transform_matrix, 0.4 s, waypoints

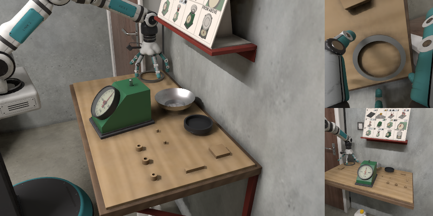R 702 -41 51, 0 0 -100, 99 13 0, 148, tips 0 -82 146, 113 -37 129, 48 66 146, -48 66 146, -113 -37 129. Base. Camera 55 -1219 604, 45 74 -50, 85 -52 -1
matrix: -0.128 0.992 -0.001 0.702 0.992 0.128 0.003 -0.041 0.003 0.000 -1.000 0.051; gripper: 0.148; thumb: 0.000 -0.082 0.146; index: 0.113 -0.037 0.129; middle: 0.048 0.066 0.146; ring: -0.048 0.066 0.146; little: -0.113 -0.037 0.129
base: 0.000 0.000 0.000

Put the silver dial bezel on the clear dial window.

matrix: -0.122 0.993 0.000 0.703 0.993 0.122 -0.003 -0.041 -0.003 0.000 -1.000 0.028; index: 0.112 -0.036 0.129; middle: 0.048 0.067 0.146; ring: -0.049 0.066 0.146
